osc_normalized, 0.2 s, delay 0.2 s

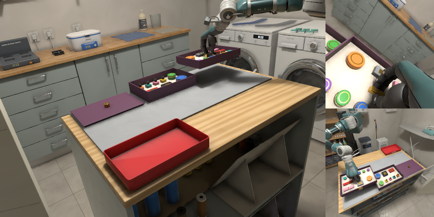R 259 -669 122, 0 0 -100, 52 -85 0, 7, tips 15 37 124, 24 59 125, 7 59 126, -9 40 58, -21 40 53. Base. Camera 514 498 449, 0 -89 -45, -99 6 -10

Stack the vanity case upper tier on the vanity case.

[0.274, 0.079, 0.032, 0.000, 0.000, 0.000, 1.00, 0.000, 0.000, 0.000, 0.000, 0.000, 0.000, 0.000, 0.000, 0.000, -0.006, 0.004, -0.004, 0.000, 0.000, 0.000, 0.000, 0.000, 0.000]
